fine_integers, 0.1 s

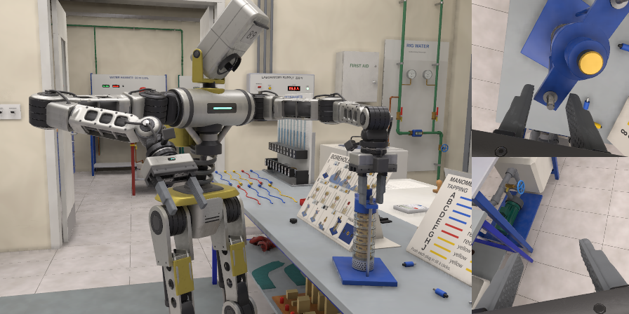R 454 -360 257, 72 1 -69, 1 -100 0, 65. L 592 113 226, 0 0 -100, 43 90 0, 38. Base. Camera 1182 -833 476, -76 63 -13, 64 77 1
45390,-35973,25724,-28865,-62,-12255,6518,59247,11296,22554,6924,30636,-37,3818,0,0,0

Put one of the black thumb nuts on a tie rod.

45390,-35973,25724,-28865,-63,-12255,6518,59227,11344,23767,6920,30635,-43,5260,-3,-2,-3
